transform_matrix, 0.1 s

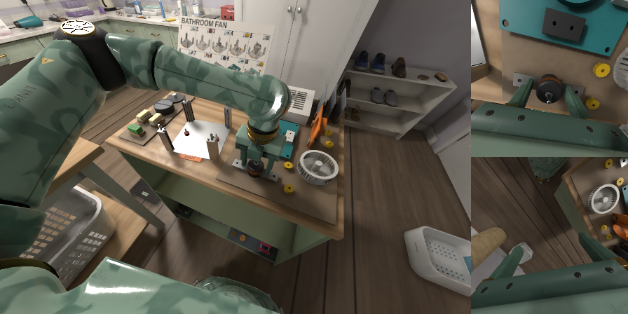R 419 -359 1113, 0 0 -100, 50 87 0, 110. L 459 27 896, 0 0 -100, -17 -99 0, 62. Base. Head 14 51. Camera 185 19 1264, 61 16 -78, 25 -97 0
right matrix: -0.867 0.499 0.001 0.419 0.499 0.867 -0.002 -0.359 -0.002 -0.001 -1.000 1.113; gripper: 0.110
left matrix: 0.986 -0.169 0.002 0.459 -0.169 -0.986 -0.001 0.027 0.002 0.000 -1.000 0.896; gripper: 0.062
base: 0.000 0.000 0.000
head: 0.249 0.887

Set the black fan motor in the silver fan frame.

left matrix: 0.986 -0.168 0.002 0.459 -0.168 -0.986 0.000 0.028 0.002 0.000 -1.000 0.896; gripper: 0.055
